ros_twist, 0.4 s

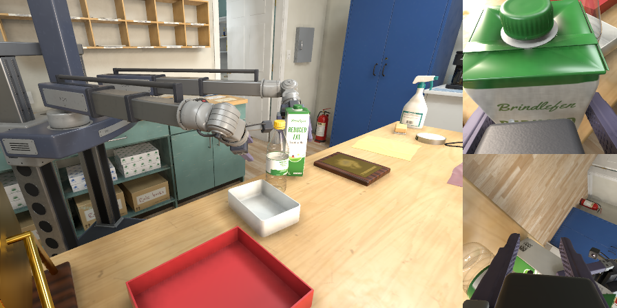R 739 -279 116, 19 78 -59, -8 62 78, 47. L 883 -199 133, 7 -85 -52, -100 -8 1, 80. Camera 787 -987 398, -14 91 -39, 99 14 -2

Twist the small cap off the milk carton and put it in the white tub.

right_twist: {linear: {x: 0.000, y: 0.000, z: 0.000}, angular: {x: 0.00, y: 0.00, z: 0.00}}
right_gripper: {position: 0.047}
left_twist: {linear: {x: -0.001, y: -0.001, z: 0.000}, angular: {x: 0.00, y: -0.02, z: 0.00}}
left_gripper: {position: 0.073}
